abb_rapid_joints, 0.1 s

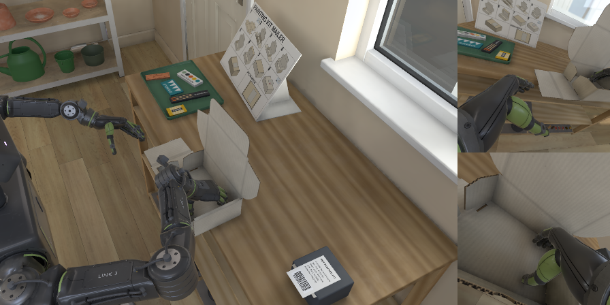R joints 102 25 -102 102 62 -72 80, 530 -41 816, 1 0 -100, 100 5 1, 77, tips 12 0 124, 21 93 126, 4 91 125, -12 94 122, -27 95 107. L joints 105 104 -116 123 114 -24 29, 401 311 826, 18 -80 -58, -98 -22 -1, 96, tips 15 9 124, 21 -101 126, 4 -103 125, -13 -104 122, -27 -101 104. Torso joints 234. Base. Camera 215 -768 1843, 34 62 -71, 89 -46 2
T_ROB_R: MoveAbsJ [102.0,25.4,-101.8,101.5,62.2,-71.7,80.4], vmax, fine, tool0;
T_ROB_R: g_MoveTo 77.0;
T_ROB_R: Set_thumb [11.8,0.0,123.9];
T_ROB_R: Set_index [20.7,92.7,125.6];
T_ROB_R: Set_middle [4.3,91.3,124.6];
T_ROB_R: Set_ring [-12.3,93.9,121.8];
T_ROB_R: Set_little [-27.2,94.7,106.7];
T_ROB_L: MoveAbsJ [105.0,104.1,-116.1,122.8,113.8,-23.6,28.9], vmax, fine, tool0;
T_ROB_L: g_MoveTo 96.0;
T_ROB_L: Set_thumb [14.8,9.5,123.7];
T_ROB_L: Set_index [21.1,-101.0,125.8];
T_ROB_L: Set_middle [3.7,-103.5,125.1];
T_ROB_L: Set_ring [-12.6,-103.7,121.8];
T_ROB_L: Set_little [-27.5,-101.2,104.0];
Set_torso [233.6];
Set_base [0.0,0.0,0.0];

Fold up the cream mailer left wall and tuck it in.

T_ROB_R: MoveAbsJ [101.0,25.4,-102.6,101.6,61.5,-71.4,81.0], vmax, fine, tool0;
T_ROB_R: g_MoveTo 76.1;
T_ROB_R: Set_thumb [15.0,1.6,124.5];
T_ROB_R: Set_index [20.6,91.9,125.7];
T_ROB_R: Set_middle [4.1,92.6,125.6];
T_ROB_R: Set_ring [-12.2,93.5,121.7];
T_ROB_R: Set_little [-27.3,94.8,106.7];
T_ROB_L: MoveAbsJ [101.5,101.4,-120.9,123.5,112.0,-15.0,28.0], vmax, fine, tool0;
T_ROB_L: Set_thumb [14.6,9.4,124.1];
T_ROB_L: Set_index [21.2,-102.8,125.1];
T_ROB_L: Set_middle [3.7,-103.7,125.1];
T_ROB_L: Set_ring [-12.5,-103.9,121.5];
T_ROB_L: Set_little [-27.6,-102.3,102.9];
